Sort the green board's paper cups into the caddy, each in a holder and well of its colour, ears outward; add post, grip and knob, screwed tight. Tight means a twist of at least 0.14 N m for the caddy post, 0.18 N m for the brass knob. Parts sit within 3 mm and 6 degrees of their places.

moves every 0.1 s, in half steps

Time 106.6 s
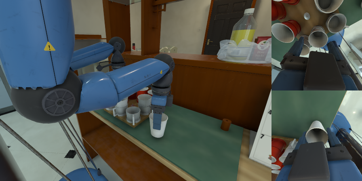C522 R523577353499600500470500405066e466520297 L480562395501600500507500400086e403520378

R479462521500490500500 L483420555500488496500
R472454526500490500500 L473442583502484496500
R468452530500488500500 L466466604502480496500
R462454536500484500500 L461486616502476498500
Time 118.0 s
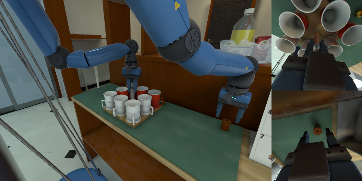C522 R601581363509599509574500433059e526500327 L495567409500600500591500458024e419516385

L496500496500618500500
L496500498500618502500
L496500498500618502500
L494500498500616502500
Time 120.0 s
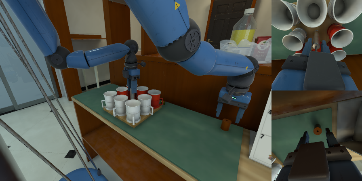C522 R601581363509599510575500433059e526500327 L495567409500600500449500586034e419516385

hold
hold
hold
L500498500500452498500
L500498500500402498500
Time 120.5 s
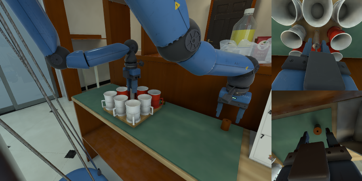C522 R601581363509599510574500433059e526500327 L495567409501600500429501570033e419516385

L500500500500384500500
L500500500500382500500
L500498500500382500500
L500498500500384500500
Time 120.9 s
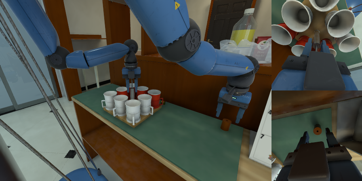C522 R601581363509599510574500433059e526500327 L495567409501600500401501489033e419516385

L500500500500384500500
L500500500498382500500
L498500500498382500500
L498500500500384500500
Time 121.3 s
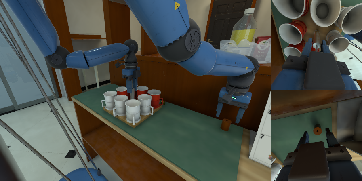C522 R601581363509599510574500433059e526500327 L495567409500600500447500415033e419516385

L500500498500384500500
L500498498498382500500
L500498500498382500500
L500500502500384500500
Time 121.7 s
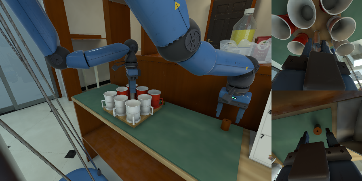C522 R601581363509599510574500433059e526500327 L495567409500600500522500402033e419516385

L500500500500384500500
L500500500500382498500
L500498500500382498500
L498500500498382500500
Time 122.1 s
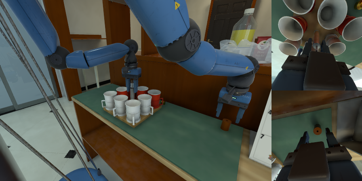C522 R601581363509599510574500433059e526500327 L495567409500600501594500466033e419516384

L500500500498384500500
L500500500500384500500
L500498500500382500500
L500498498498382498500
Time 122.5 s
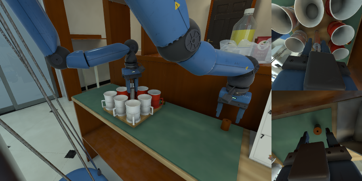C522 R601581363509599510574500433059e526500327 L495567409500600500586500552033e419516385

L500500500500384498500
L498500500500384500500
L500500500498382500500
L500500500498390500488
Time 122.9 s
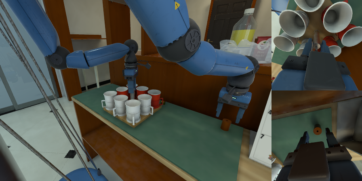C522 R601581363509599510574500433059e526500327 L495567409500600500515500599033e419516385

L500500500500430500500
L500498500500480500500
L500498498500542500500
L500500500502592500500
